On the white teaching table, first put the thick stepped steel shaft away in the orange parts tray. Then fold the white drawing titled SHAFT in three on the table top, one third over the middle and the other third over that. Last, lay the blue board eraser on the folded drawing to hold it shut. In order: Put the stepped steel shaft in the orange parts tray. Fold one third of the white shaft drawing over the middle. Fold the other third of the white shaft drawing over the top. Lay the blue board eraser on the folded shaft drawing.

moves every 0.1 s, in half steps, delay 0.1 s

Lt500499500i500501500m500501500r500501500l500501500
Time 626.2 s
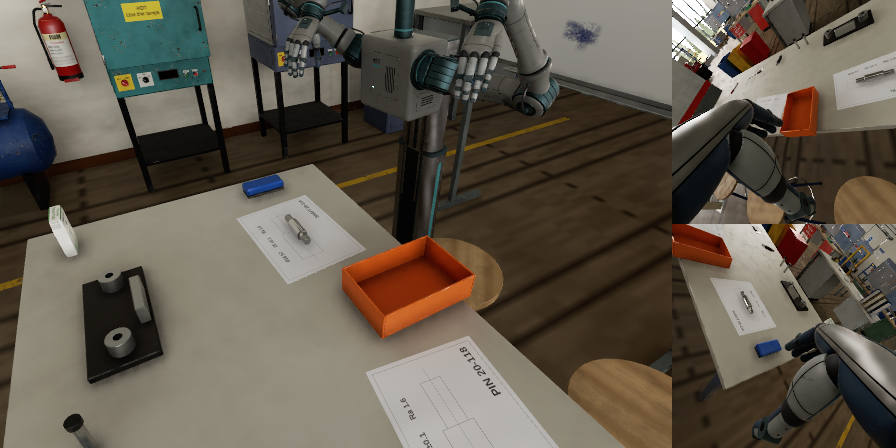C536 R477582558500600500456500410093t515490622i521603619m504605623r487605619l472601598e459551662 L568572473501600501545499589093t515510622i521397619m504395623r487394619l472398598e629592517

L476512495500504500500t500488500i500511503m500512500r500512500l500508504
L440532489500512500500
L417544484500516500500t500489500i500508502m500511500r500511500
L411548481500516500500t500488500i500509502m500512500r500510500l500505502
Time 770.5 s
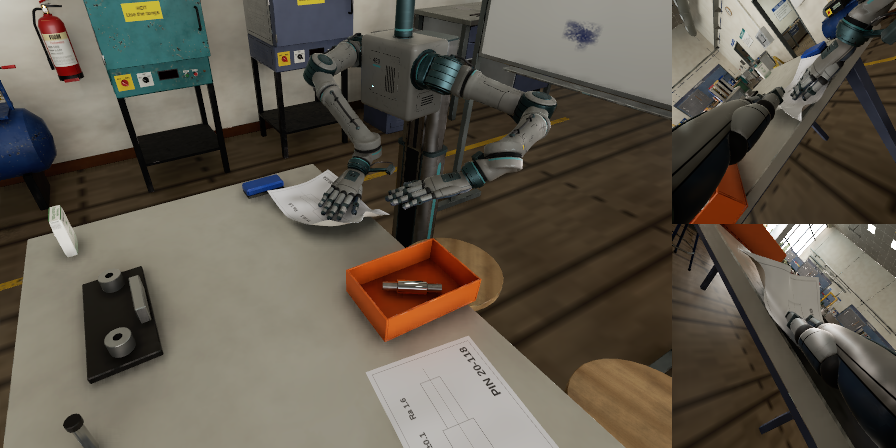C536 R503665486478594474463467413026t553605574i527640591m504651596r482642592l460620581e483593591 L550644457472596500596528501027t555397575i527359591m504349596r483358592l460380581e635605525

Ri500491510
Rt501499500
Rt502499500
hold
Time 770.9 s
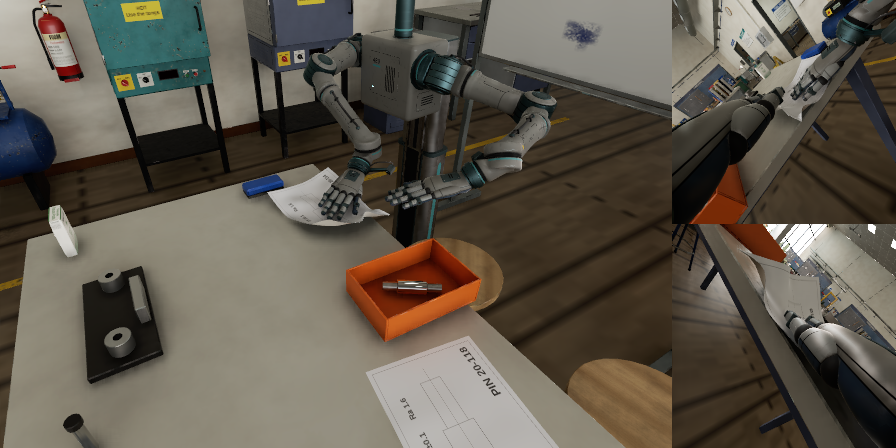C536 R503665486478594474463467413027t555604574i527640592m504651596r482642592l460620581e483593591 L550644457472596500596528501027t555397575i527359591m504349596r483358592l460380581e635605525

hold
Ri500491510
hold
hold
L477518485500500504500
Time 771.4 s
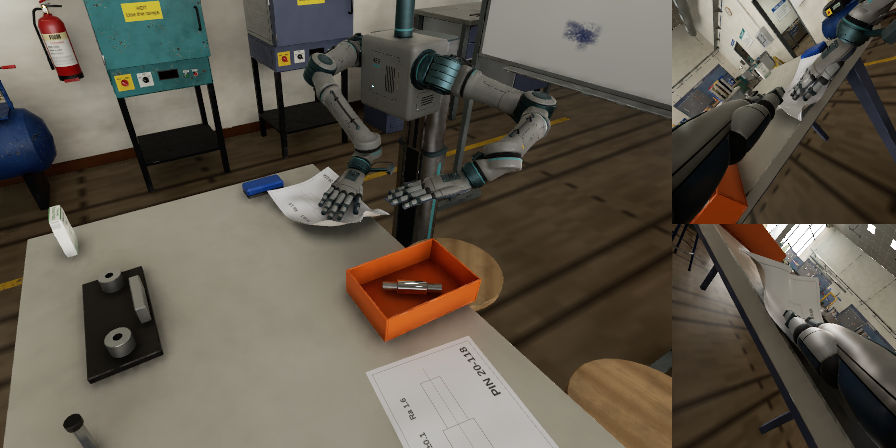C536 R503665486478594474463467413027t556604574i527640592m504651596r482642592l460620581e483593591 L550644457472596500596528501027t555397575i527359591m504349596r483358592l460380581e635605525

Ri500490510 L455532472499500510500
Rt499500500 L444538467499500512500
L445540469499500512500
L449544471499500512500
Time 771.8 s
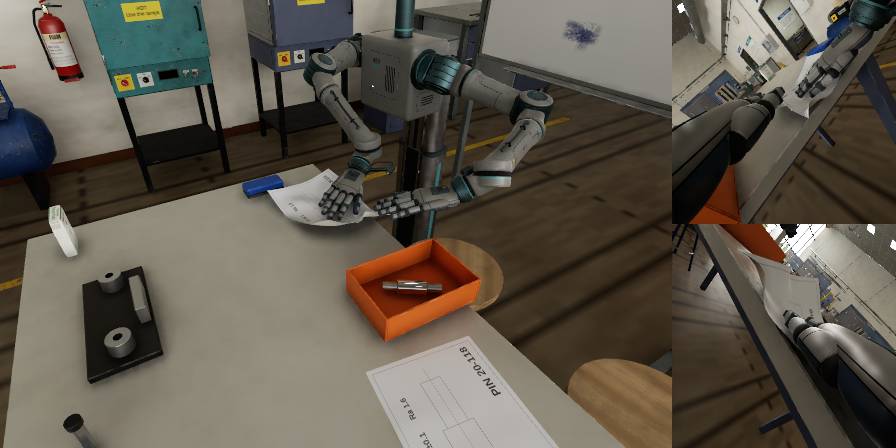C536 R503665486478594474463467413027t556604574i527640592m504651596r482642592l460620581e483593591 L541650452466594500594534501027t555397575i527359591m504349596r483358592l460380581e630603519

L455548474499500512500
L465554480
L477556487
L480550501
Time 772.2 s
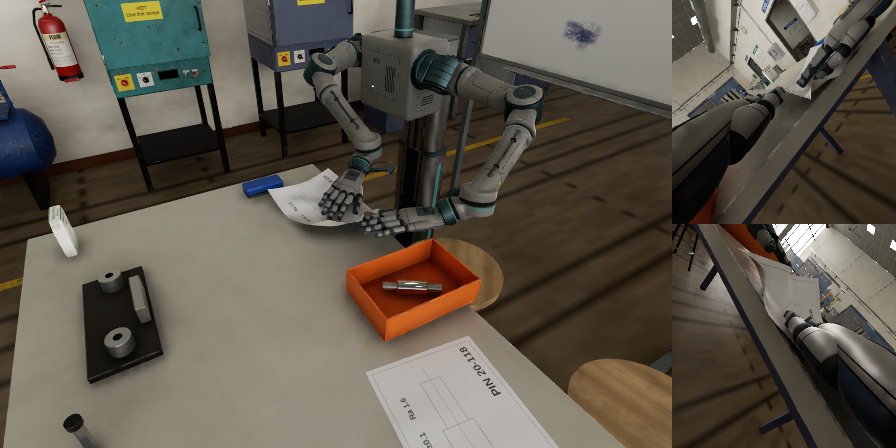C536 R503665486478594474463467413027t555604574i527640592m504651596r482642592l460620581e483593591 L532661447460592500592540500027t555397575i527359591m504349596r483358592l460380581e619597510

L479536513
Ri500491510 L477520523
L477506527
L485502517
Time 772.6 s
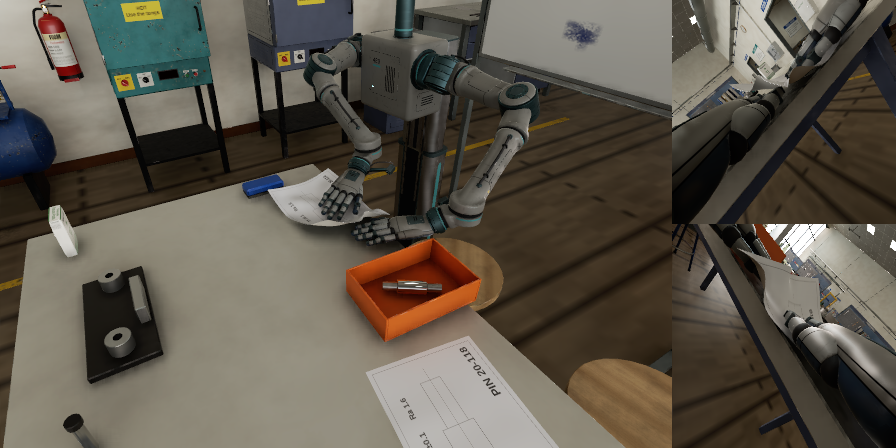C536 R503665486478594474463467413027t555604574i527640592m504651596r482642592l460620581e483593591 L528667451460592499592540500027t555397575i527359591m504349596r483358592l460380581e615594508

Ri500491509
hold
hold
hold
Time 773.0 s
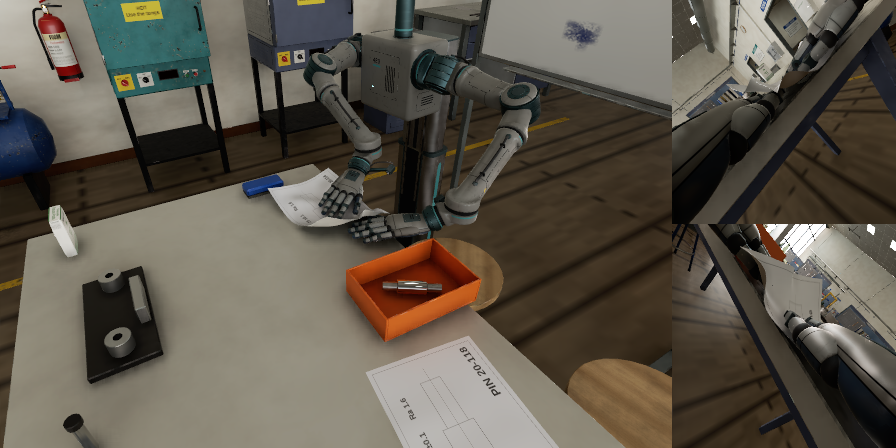C536 R503665486478594474463467413027t555604574i527640592m504651596r482642592l460620581e483593591 L527667452460592499592540500027t555397575i527359591m504349596r483358592l460380581e616595508

hold
R498496504
R492482504
R480480503504494498500
R468486502502488498500i500497503
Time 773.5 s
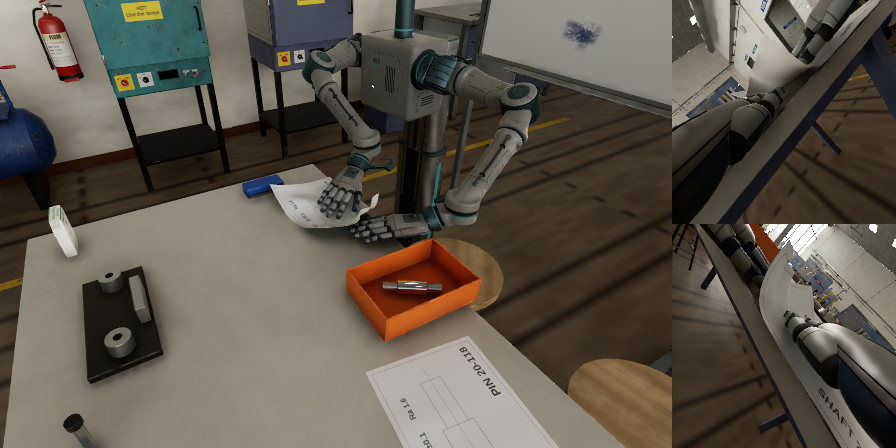C536 R502663486479594475463468412024t555604574i527634599m504651596r482642592l460620581e482592591 L527667452460592499592540500027t555397575i527359591m504349596r483358592l460380581e616595508

R462492504502484498500i500500499
R464498502500484498500i500506494
R476500501500490500500i500507493 L500500500
R492500500500496500500i500506494
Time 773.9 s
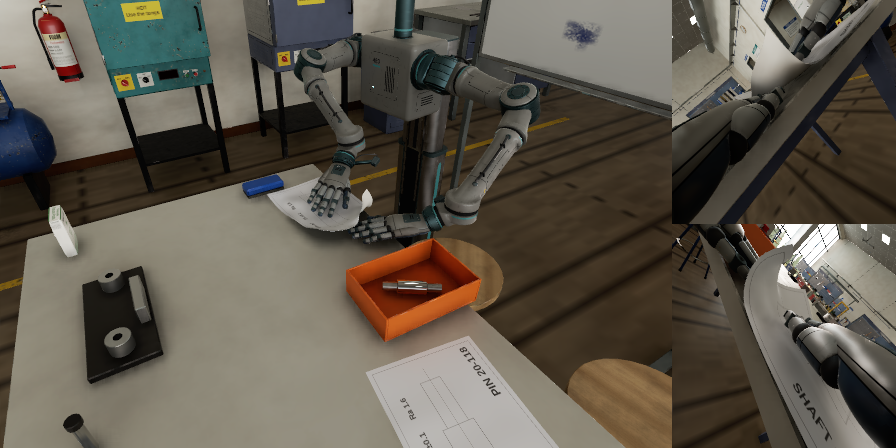C536 R494661487482595473473469409025t555604574i527635597m504651596r482642592l460620581e475591596 L526667452460592499592540500027t555397575i527359591m504349596r483358592l460380581e616595508

R500500500
hold
Ri500501499
R500502500498504500500
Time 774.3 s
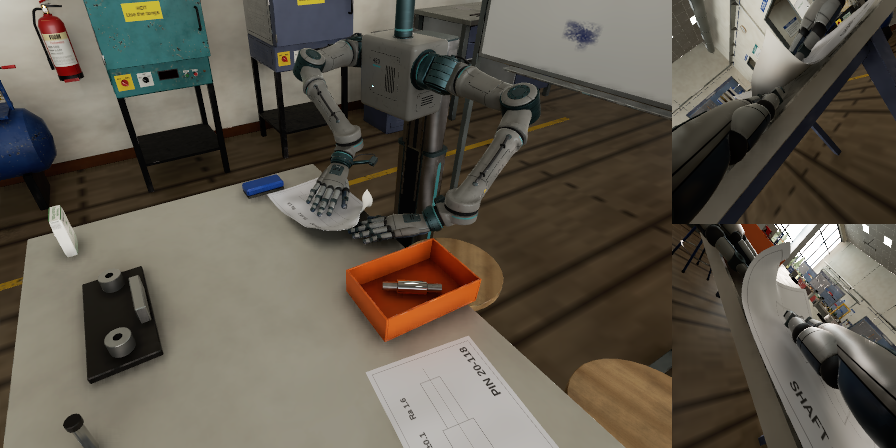C536 R494661487483595473474469409027t555604574i527640593m504651596r482642592l460620581e474591597 L526667452460592499592540500027t555397575i527359591m504349596r483358592l460380581e616595508

R498506498496508502500
R500508498496508502500
R498510498498506500500
R498510500
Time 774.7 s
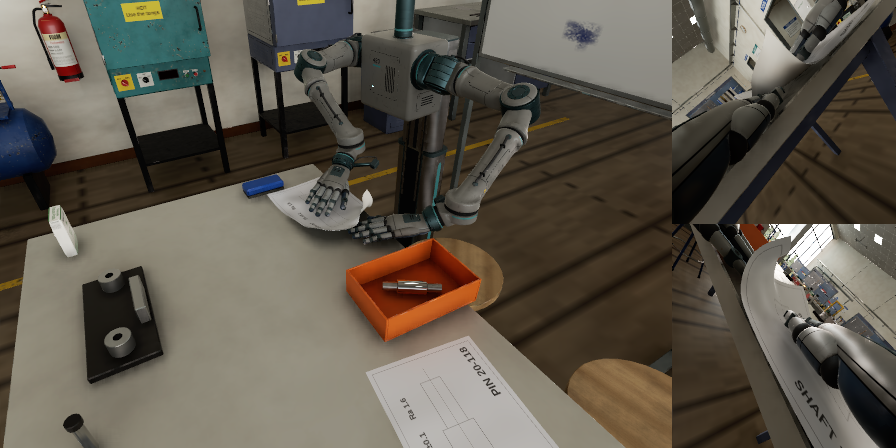C536 R494662487481594472469467411027t555604574i527640592m504651596r482642592l460620581e475592596 L527667452460592499592540500027t555397575i527359591m504349596r483358592l460380581e616595508

R500510500
R500510500
R500510500
R500508500
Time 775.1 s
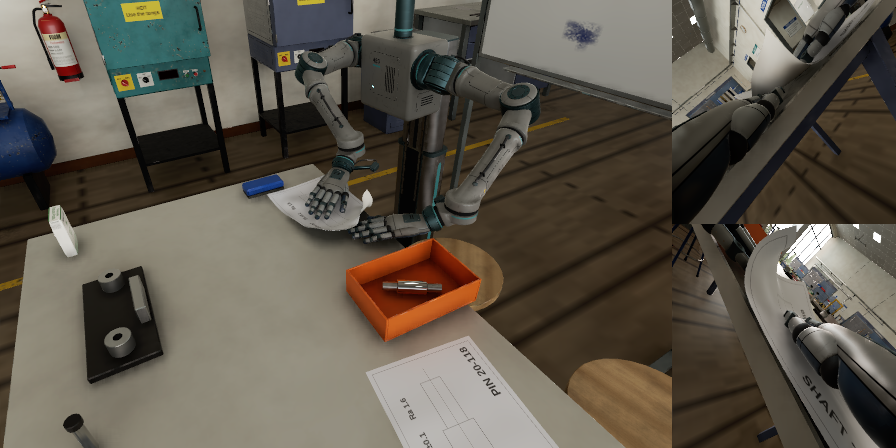C536 R494665487481594472469467411027t555604574i527640592m504651596r482642592l460620581e476593595 L526667452460592499592540500027t555397575i527359591m504349596r483358592l460380581e616595508

R500508500
R500510500
R500512500t500500501i500499501
R500512500i500498502
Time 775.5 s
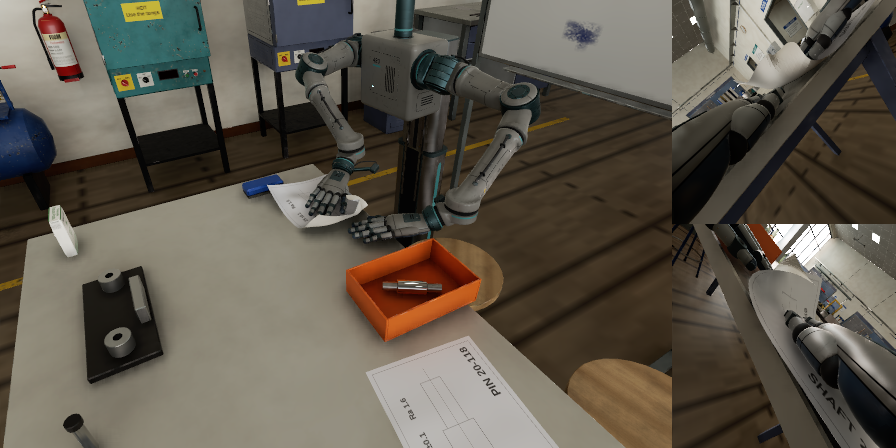C536 R494666486481594471469466411027t555604573i527642590m504651596r482642592l460620581e476594595 L527667452460592499592540500027t555397575i527359591m504349596r483358592l460380581e616595508

R500500500
Rt501499502i500497503
R500502498502500500500i500497503
R500502500
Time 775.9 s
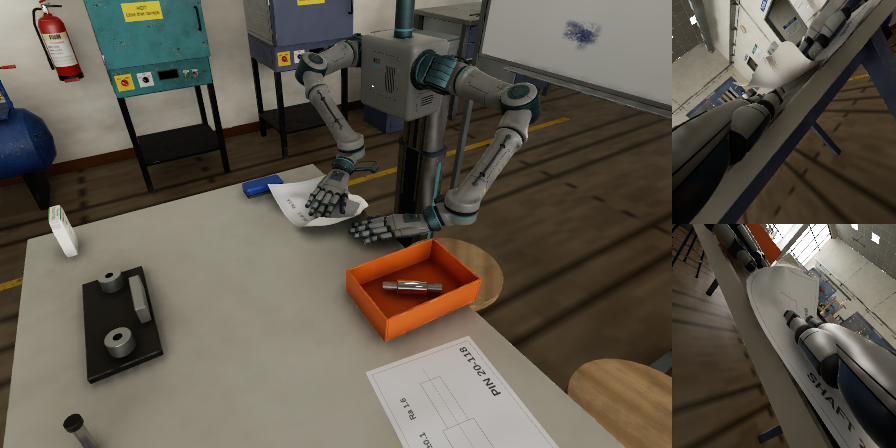C536 R494666486481594471469466411027t555604574i527641591m504651596r482642592l460620581e476594595 L526667452460592499592540500027t555397575i527359591m504349596r483358592l460380581e616595508

Rt501499501i500498503
Rt502499501i500498504
hold
hold
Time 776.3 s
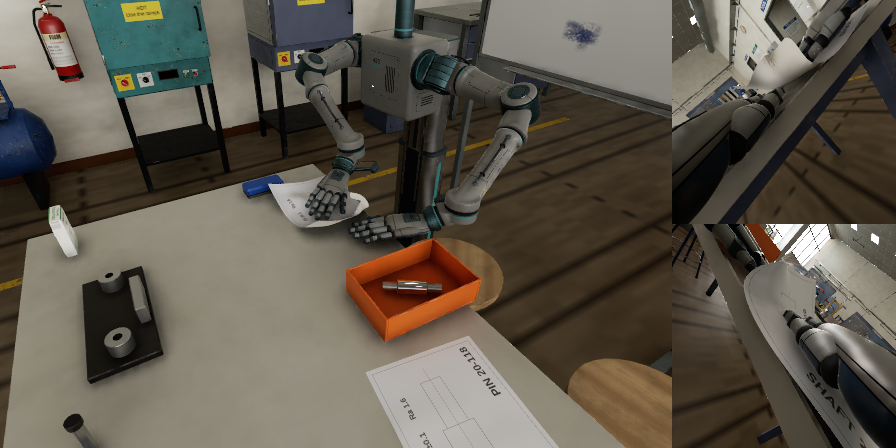C536 R494665486481594471469466411027t556604574i527640592m504651596r482642592l460620581e476594595 L526667452460592499592540500027t555397575i527359591m504349596r483358592l460380581e616595508

Ri500498502
Rt500499501i500498502
hold
hold
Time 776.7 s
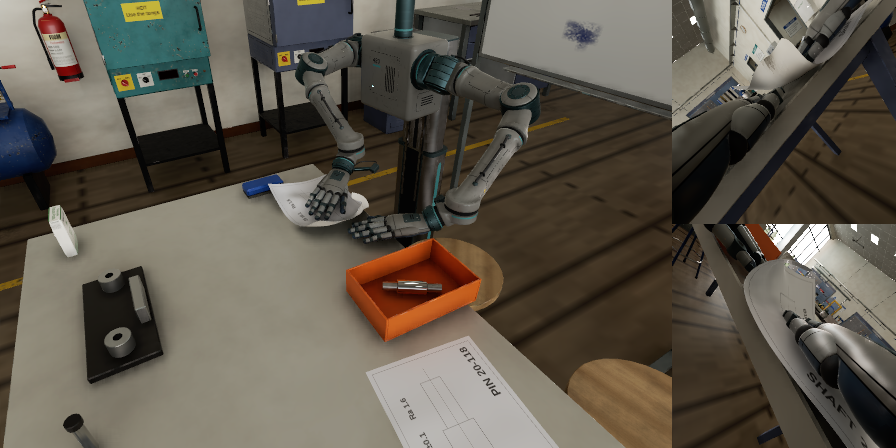C536 R494665486481594471469466411027t556604575i527640592m504651596r482642592l460620581e476594595 L527667452460592499592540500027t555397575i527359591m504349596r483358592l460380581e616595508

Rt500500501
hold
hold
hold
Rt499500500
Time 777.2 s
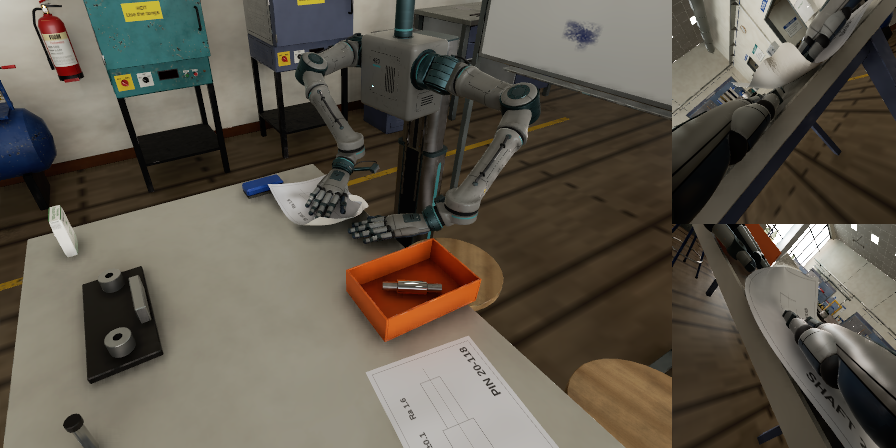C536 R494665486481594471469466411027t556604575i527640592m504651596r482642592l460620581e476594595 L527667452460592499592540500027t555397575i527359591m504349596r483358592l460380581e616595508

hold
hold
Ri501497503
hold
L496500498
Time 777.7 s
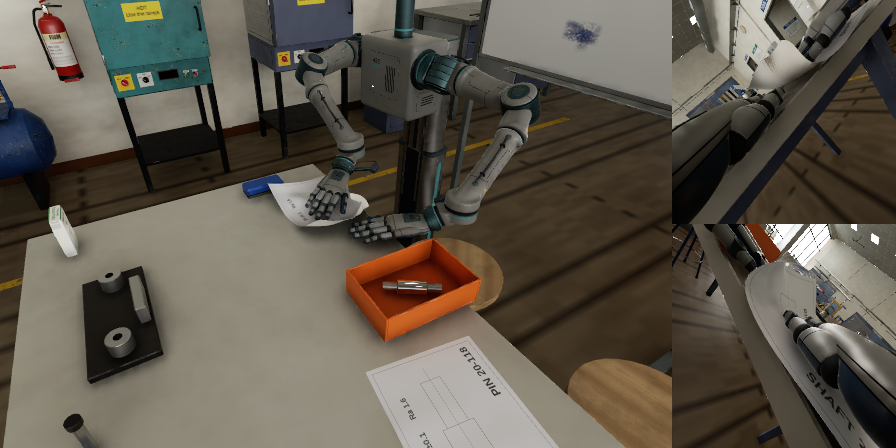C536 R494665486481594471469466411027t556604574i527640592m504651596r482642592l460620581e476594595 L527667452460592499592540500027t555397575i527359591m504349596r483358592l460380581e616595508

R500506500 L483500487500502500500
L465500474500504500500
R500508500 L455500470500506500500
Rt499500501 L453498472
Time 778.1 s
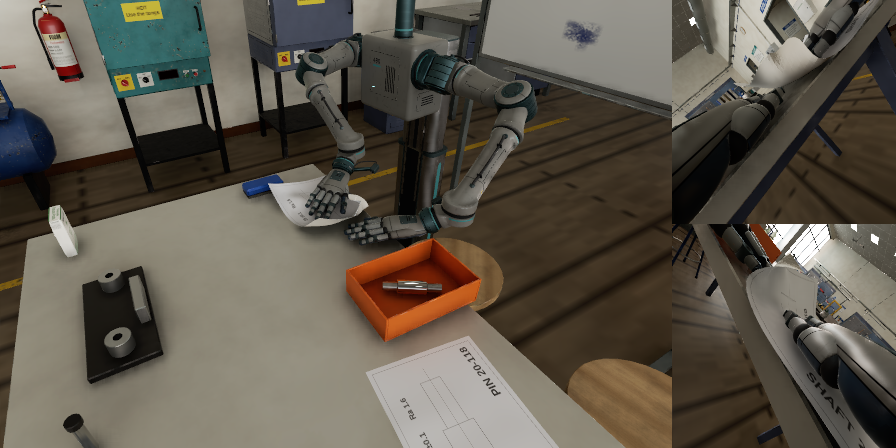C536 R494665486481594471469466411027t556604574i527640592m504651596r482642592l460620581e476594595 L523667449460592500592540499027t555397575i527359591m504349596r483358592l460380581e609592505

R500508500i500497504 L459492478500504500500
R500508500504500500500 L463484486
L472480499
Rt499500501i501496505 L480476509
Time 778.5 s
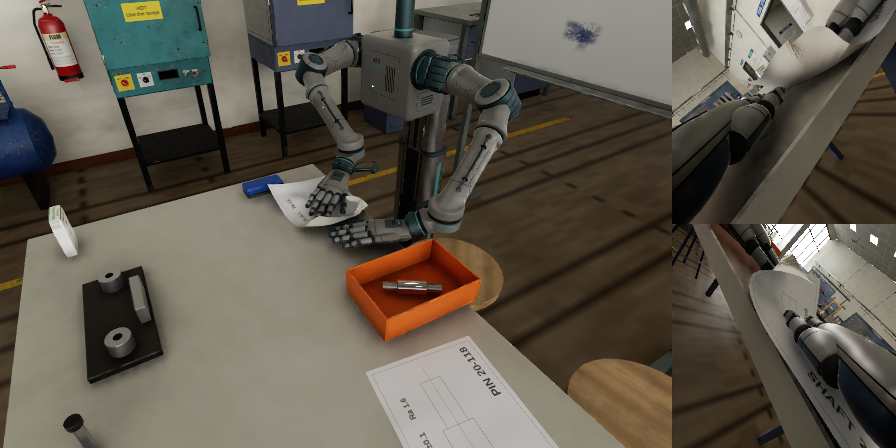C536 R494666486481593470469465411027t555604574i526641591m504651596r482642592l460620581e476594595 L514665445460592501592540496027t555397575i527359591m504349596r483358592l460380581e597590501

L485478517
Rt499499501 L485484521
L485490523
L485494521
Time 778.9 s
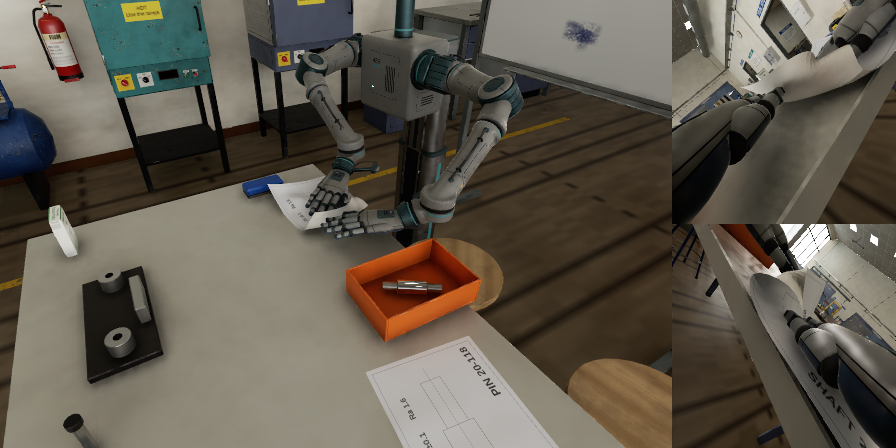C536 R494666486480593470469465411027t555604574i526641591m504651596r482642592l460620581e476594595 L510660448460592501592540496027t555397575i527359591m504349596r483358592l460380581e600588502

Rt500499502i501495506 L489496511
Rt499500502
Rt499499502 L500502500
hold
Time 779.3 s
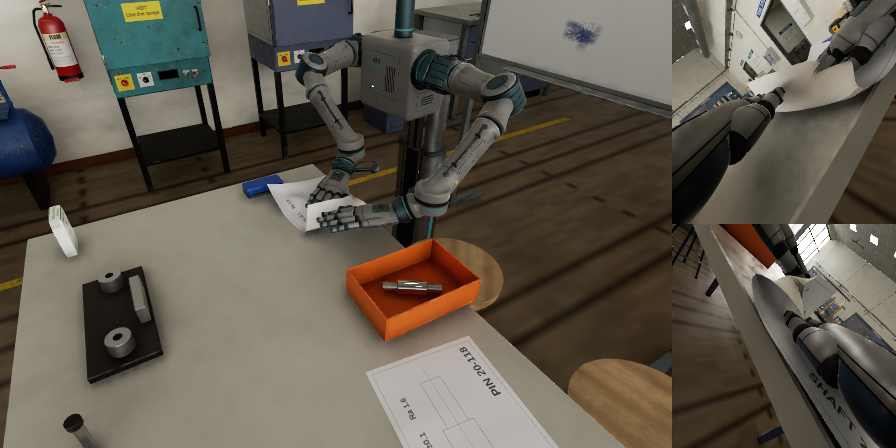C536 R494666486480593470469465411027t555604574i527641592m504651596r482642592l460620581e476594595 L508659451460592501592540496027t555397575i527359591m504349596r483358592l460380581e601587502

Rt498499501
L496504504500502500500
Rt496501501i501495506 L489508513
Rt494501502 L487510519
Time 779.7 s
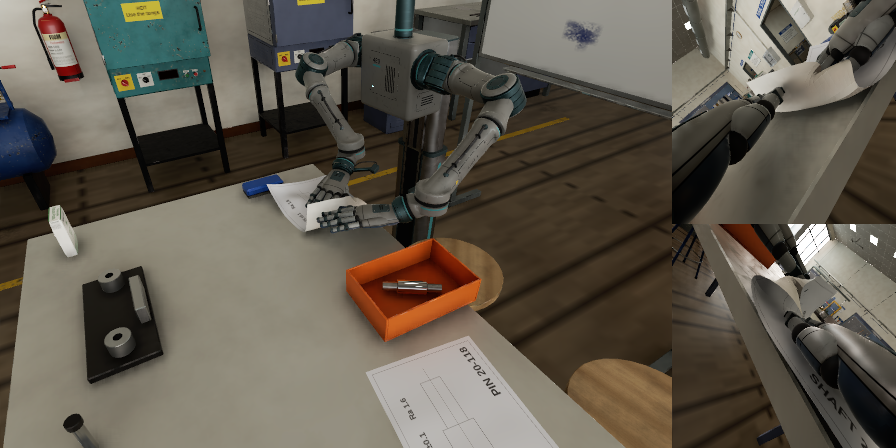C536 R494666486480593470469465412027t554603574i527641592m504651596r482642592l460620581e476594595 L507659452460592501591540496027t555397575i527359591m504349596r483358592l460380581e601587502

L487512517
Rt496501501i502495505 L491516512
L494520506
L496516502
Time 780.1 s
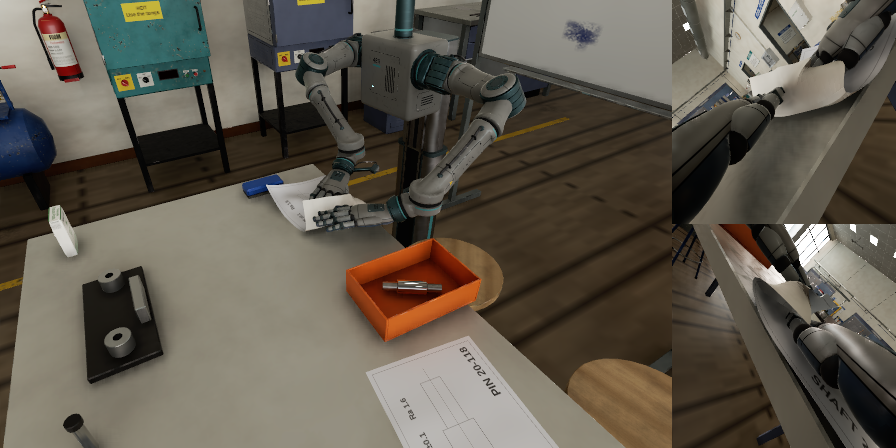C536 R494666486480593470469465411026t551605575i527641592m504651596r482642592l460620581e476594595 L505662455460592501591540495027t555397575i527359591m504349596r483358592l460380581e601587502

Rt500499501i501494506
Rt500499501 L500502498
hold
hold
